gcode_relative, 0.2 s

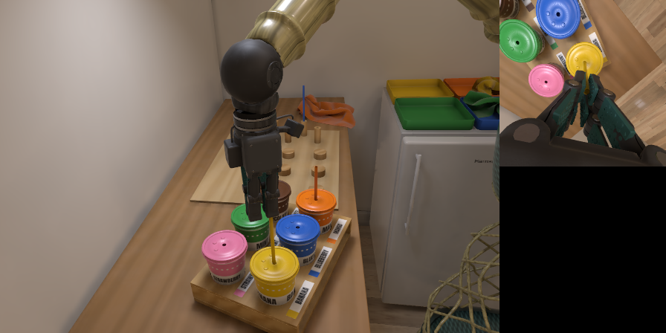R 677 356 1067, 0 0 -100, -47 88 0, 5. Camera 555 854 1438, 23 -84 -49, -97 -22 -8

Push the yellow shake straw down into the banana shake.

G91 G1 X-0.5 Y0.7 Z-4.4 A0.0 B0.0 C0.0 S0.3
